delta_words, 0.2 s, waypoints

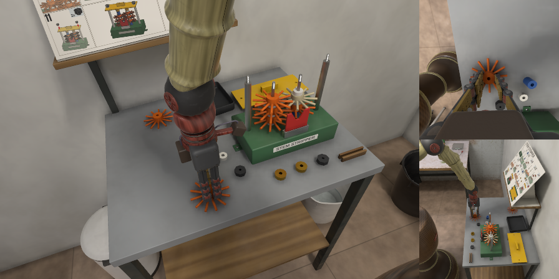R -58 514 353, 0 100 1, -30 0 95, 29. Base. Camera 545, -8 71 70, 99 11 0

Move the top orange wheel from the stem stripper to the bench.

R down 1 tipaway 0 open 18 B500500500
